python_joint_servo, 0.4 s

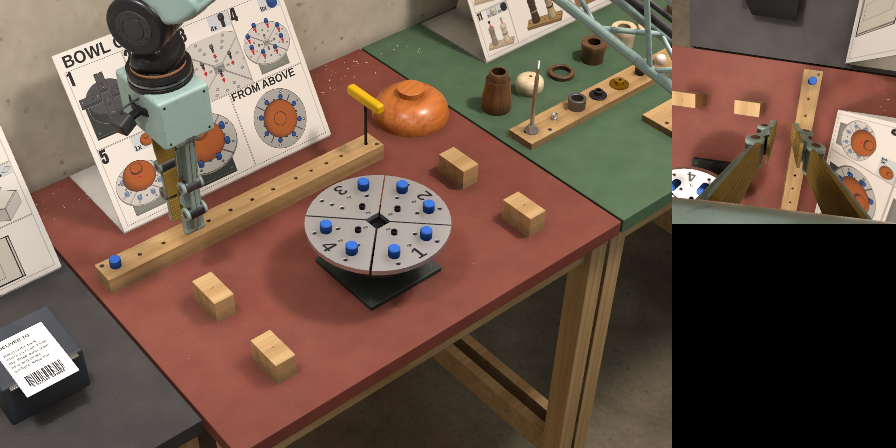R joints -41 52 80 -1 50 122, 718 597 116, -1 -2 -100, 99 17 -2, 29. Torso joints 155. Camera -531 977 1192, 67 -34 -65, -47 -88 -3
arm.servo_j([-0.718, 0.900, 1.394, -0.010, 0.872, 2.129])
arm.gripper.move(0.029)
torso.move(0.155)

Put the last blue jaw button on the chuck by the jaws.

arm.servo_j([-0.771, 1.035, 1.140, -0.001, 0.967, 2.175])
